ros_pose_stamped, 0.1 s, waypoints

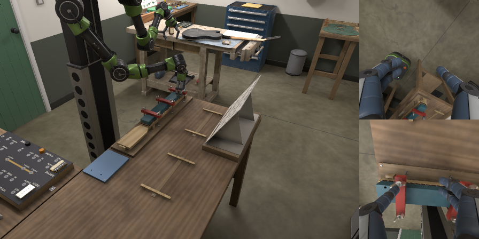R 438 219 984, 0 -1 -100, 21 -98 1, 81, tips 0 -50 146, 12 48 147, -12 48 146. L 78 699 1148, 0 0 -100, 87 50 0, 71, tips 0 45 145, 12 -43 146, -12 -44 146. Base. Camera 1129 -1088 1787, -39 72 -57, 88 48 2
right_pose: {position: {x: 0.4377, y: 0.2190, z: 0.9840}, orientation: {x: 0.994, y: 0.106, z: -0.002, w: 0.004}}
right_gripper: {position: 0.0810}
right_thumb: {thumb_x: 0.0000, thumb_y: -0.0501, thumb_z: 0.1456}
right_index: {index_x: 0.0115, index_y: 0.0482, index_z: 0.1467}
right_middle: {middle_x: -0.0115, middle_y: 0.0478, middle_z: 0.1461}
left_pose: {position: {x: 0.0781, y: 0.6993, z: 1.1480}, orientation: {x: -0.501, y: -0.866, z: -0.001, w: 0.002}}
left_gripper: {position: 0.0714}
left_thumb: {thumb_x: 0.0000, thumb_y: 0.0451, thumb_z: 0.1454}
left_index: {index_x: 0.0115, index_y: -0.0431, index_z: 0.1462}
left_middle: {middle_x: -0.0115, middle_y: -0.0438, middle_z: 0.1463}
base: {forward: 0.0000, left: 0.0000, turn_left: 0.000}

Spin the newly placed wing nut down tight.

right_pose: {position: {x: 0.4507, y: 0.2272, z: 0.9833}, orientation: {x: 0.995, y: 0.103, z: 0.000, w: 0.004}}
right_gripper: {position: 0.0888}
right_thumb: {thumb_x: 0.0000, thumb_y: -0.0572, thumb_z: 0.1446}
right_index: {index_x: 0.0115, index_y: 0.0474, index_z: 0.1462}
right_middle: {middle_x: -0.0115, middle_y: 0.0478, middle_z: 0.1460}
left_pose: {position: {x: 0.0787, y: 0.7010, z: 1.1470}, orientation: {x: -0.506, y: -0.862, z: -0.001, w: 0.003}}
left_gripper: {position: 0.0720}
left_thumb: {thumb_x: 0.0000, thumb_y: 0.0456, thumb_z: 0.1449}
left_index: {index_x: 0.0115, index_y: -0.0435, index_z: 0.1462}
left_middle: {middle_x: -0.0115, middle_y: -0.0434, middle_z: 0.1462}
base: {forward: 0.0001, left: 0.0005, turn_left: 0.001}
